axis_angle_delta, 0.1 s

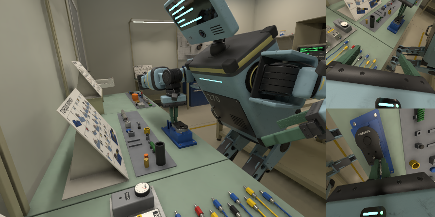R 342 -48 84, 0 0 -100, 100 -9 0, 7. L 274 406 195, 34 -75 -57, -91 -41 0, 110. Base. Camera 632 651 368, -31 -91 -28, -94 34 -6

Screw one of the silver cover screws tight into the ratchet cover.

right position: -0.2 0.0 0.0; rotation: -0.03 -0.01 -1.00 22.5; gripper: 0.0
left position: 0.0 0.0 0.0
base: 0.0 0.0 0.0
